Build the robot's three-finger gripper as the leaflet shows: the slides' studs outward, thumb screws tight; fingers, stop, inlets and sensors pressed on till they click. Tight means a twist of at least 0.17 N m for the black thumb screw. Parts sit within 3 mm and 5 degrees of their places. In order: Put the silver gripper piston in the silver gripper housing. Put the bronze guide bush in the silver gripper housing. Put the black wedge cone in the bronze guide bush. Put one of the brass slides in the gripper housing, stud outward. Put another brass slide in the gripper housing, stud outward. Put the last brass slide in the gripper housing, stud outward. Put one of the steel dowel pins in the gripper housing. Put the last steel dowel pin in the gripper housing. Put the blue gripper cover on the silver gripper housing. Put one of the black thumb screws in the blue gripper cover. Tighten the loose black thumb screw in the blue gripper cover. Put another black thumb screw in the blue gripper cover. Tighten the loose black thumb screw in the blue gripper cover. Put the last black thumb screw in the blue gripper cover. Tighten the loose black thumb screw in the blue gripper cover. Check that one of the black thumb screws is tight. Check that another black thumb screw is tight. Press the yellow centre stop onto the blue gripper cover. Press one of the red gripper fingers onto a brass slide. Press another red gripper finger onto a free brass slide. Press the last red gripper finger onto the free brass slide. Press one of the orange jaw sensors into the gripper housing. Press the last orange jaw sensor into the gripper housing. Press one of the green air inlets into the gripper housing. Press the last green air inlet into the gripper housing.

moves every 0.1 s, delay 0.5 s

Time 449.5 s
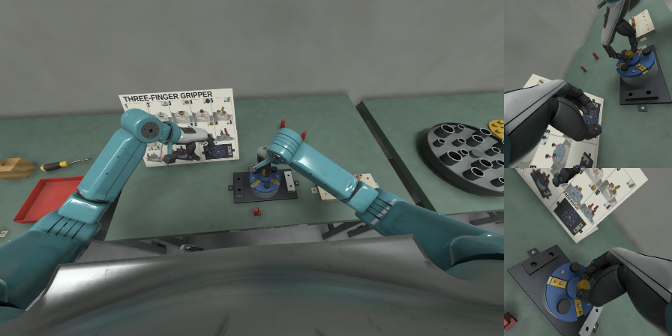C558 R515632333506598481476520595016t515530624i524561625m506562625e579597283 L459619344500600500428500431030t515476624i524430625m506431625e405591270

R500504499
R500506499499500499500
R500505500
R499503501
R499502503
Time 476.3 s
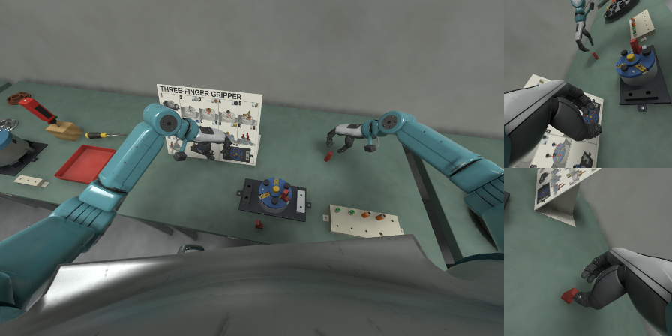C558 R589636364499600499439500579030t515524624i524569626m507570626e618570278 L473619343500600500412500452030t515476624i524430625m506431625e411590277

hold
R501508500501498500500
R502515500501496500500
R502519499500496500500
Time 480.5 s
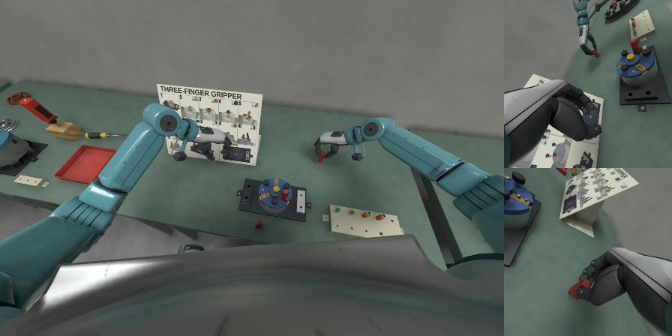C558 R573639356505600499425505566010t515533624i524558625m507558625e615573278 L473619343500600500412500452030t515476624i524430625m506431625e411591277

R454486474497488497500
R455485475497488497500
R456486475496489497500
R458487477496489497500
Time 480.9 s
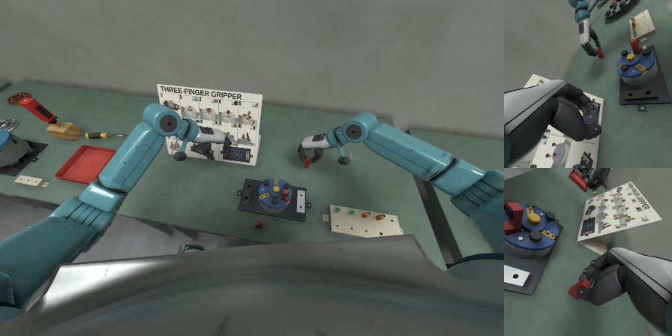C558 R554633346511599497415511552010t515533624i524558625m507558625e615573280 L473619343500600500412500452030t515476624i524430625m506431625e411591277

R462491479497490497500
R474502487498494498500
R488511494499497499500
R497511498499499500500
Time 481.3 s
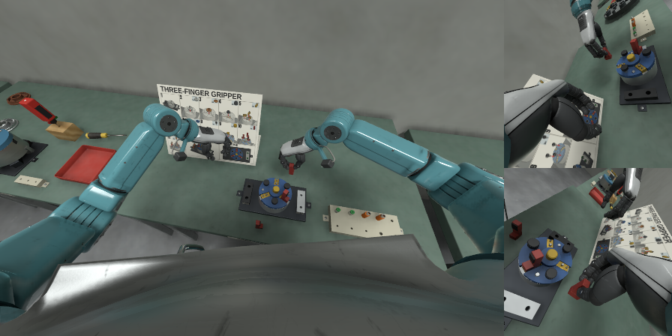C558 R536627335516599495408517536010t515533624i524558625m507558625e608575286 L473619343500600500412500452030t515476624i524430625m506431625e411591277

R500506500
hold
R500501500
hold
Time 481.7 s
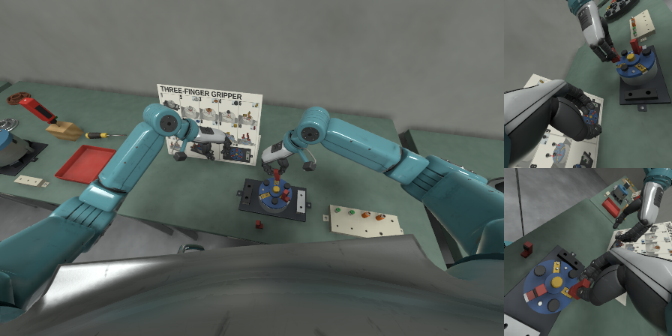C558 R522625328521598494406521525010t515533624i524558625m507558625e599578293 L473619343500600500412500452030t515476624i524430625m506431625e412591277

Rt503517495
hold
hold
R500502500
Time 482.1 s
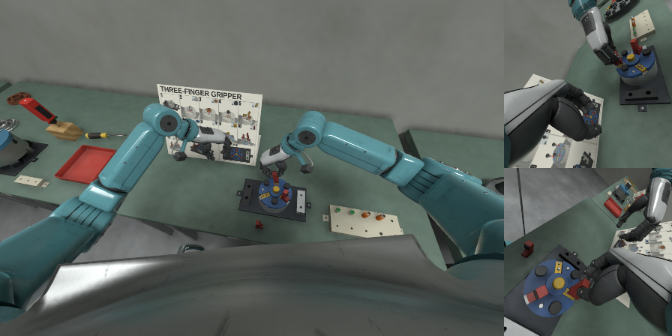C558 R522628328520598493405521524010t515533624i524558625m507558625e597579292 L473619343500600500412500452030t515476624i524430625m506431625e411591277

R499504501
R499505501
R500504500
R502502499
R504501499
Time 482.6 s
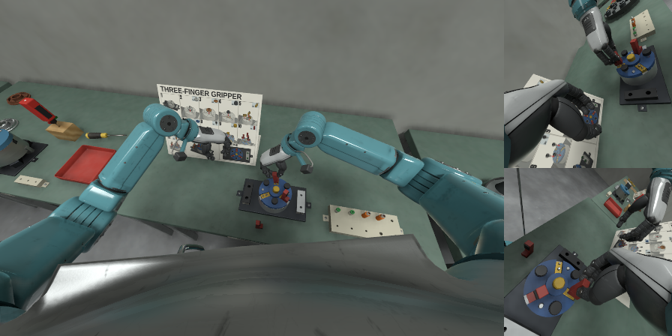C558 R522628328520598493405521524010t516533624i524558626m507558625e597579292 L473619343500600500412500452030t515476624i524430625m506431625e411591277

R505501499
R505501499500500501500
R505501498501500506500
R506501498502500512500
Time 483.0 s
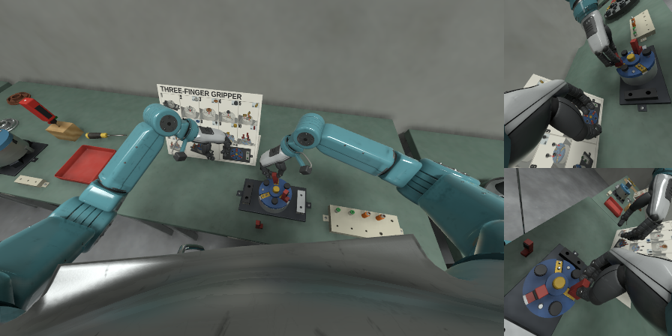C558 R522629328520598493405521524010t516533624i524558626m507558625e597580292 L473619343500600500412500452030t515476624i524430625m506431625e411591277

R506502498503500515500
R505502499504500514500
R503502500503500509500
hold
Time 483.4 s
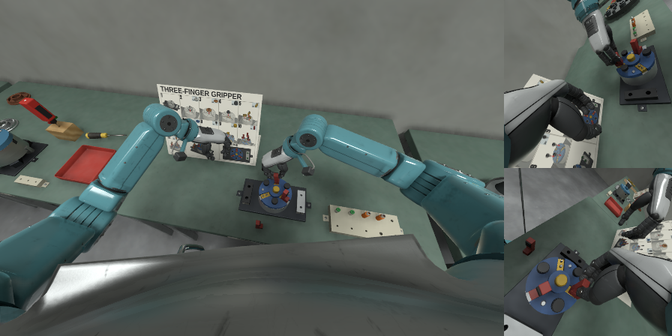C558 R523630328520598494405521524010t516533624i524558625m507558625e599579291 L473619343500600500412500452030t515476624i524430625m506431625e411591277

Rt502517494m499493497
hold
hold
R500502500t502519493i498490496
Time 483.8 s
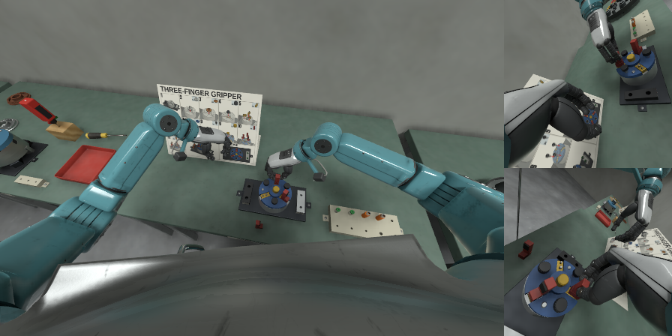C558 R525630327501600498403502525010t516533624i524558626m507558625e606580283 L472619343500600500412500452030t515476624i524430625m506431625e411591277

R500504500m499492497
R500505500
R500505500
R500505500
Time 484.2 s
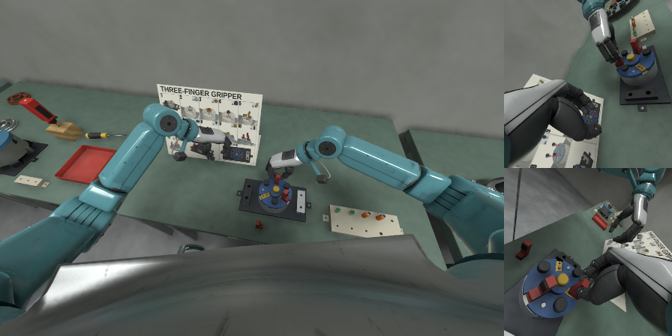C558 R525631327498600499403499525010t516533624i524558626m507558625e607580282 L473619343500600500412500452030t515476624i524430625m506431625e411591277

hold
hold
R501503499t501514495i498492497m500494497
R501501499t501510497i499494498m500496498
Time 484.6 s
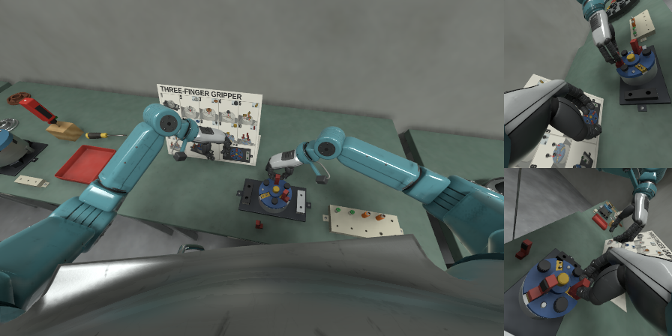C558 R525631328498600499403498525010t516533624i524558625m506558625e607580282 L473619343500600500412500452030t515476624i524430625m506431625e411591277

Rt501508498i499495499m500497499
R500500500t501507498i499496499m500498499 L500500500
R500499500t501506499i499496499m500499500
R500497500t501505499i499497499
